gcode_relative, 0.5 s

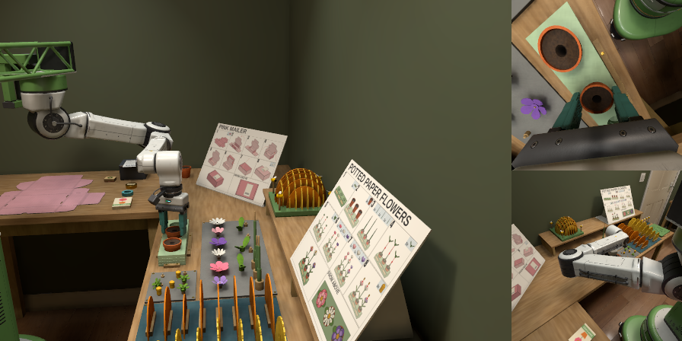R 315 -440 838, -1 0 -100, -1 100 0, 55. Base. Camera -910 -1089 1445, 92 28 -29, 29 -96 -1

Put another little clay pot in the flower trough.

G91 G1 X0.3 Y-0.2 Z-0.2 A0.0 B0.0 C0.0 S68.9
